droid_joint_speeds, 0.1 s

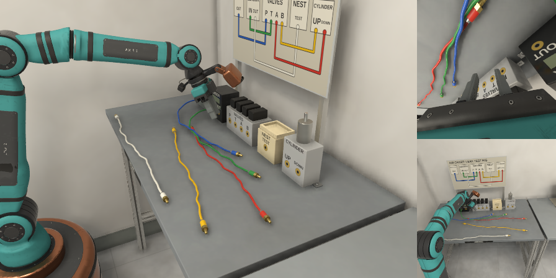R joints 6 8 94 -16 57 40, 808 -133 84, 33 -26 -91, 65 76 1, 36. Camera 309 -1165 558, 37 81 -45, 90 -43 -4

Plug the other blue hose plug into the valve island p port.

[0.28, 0.08, -0.07, -0.13, 0.05, 0.38, 0.67]
